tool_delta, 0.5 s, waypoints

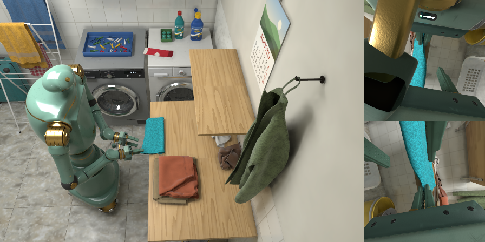R -216 1590 950, 93 18 31, 17 -98 6, 4. L -260 1598 1018, 96 18 -20, -17 98 4, 66. Base. Camera 2450, 3 80 60, 100 -3 0

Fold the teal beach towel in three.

R500504500500500500496 L498496522500500500497 B500500500
